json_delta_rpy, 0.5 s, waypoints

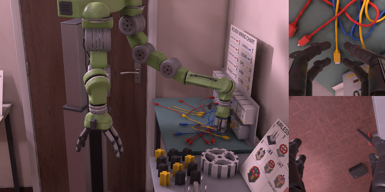R 296 -618 265, 0 0 -100, 100 7 0, 126, tips 18 -74 147, 18 74 147, -18 74 147, -18 -74 147. L 619 142 42, 1 0 -100, 20 98 1, 22, tips 18 19 147, 18 -19 147, -18 -19 147, -18 19 147. Base. Camera 847 -1629 918, -33 87 -37, 93 36 1

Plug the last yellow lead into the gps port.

{"right": {"position": {"x": 0.4, "y": 0.0, "z": 0.0}}, "left": {"position": {"x": 0.1, "y": 0.5, "z": -28.6}, "rotation": {"roll": -0.2, "pitch": 0.0, "yaw": 2.2}, "grip": 0.18, "thumb": {"thumb_x": 0.0, "thumb_y": 0.1, "thumb_z": 0.0}, "index": {"index_x": 0.0, "index_y": -0.3, "index_z": 0.1}, "middle": {"middle_x": 0.0, "middle_y": 0.1, "middle_z": 0.0}, "ring": {"ring_x": 0.0, "ring_y": -0.3, "ring_z": -0.1}}, "base": {"forward": 0.2, "left": 0.1, "turn_left": 0.0}}
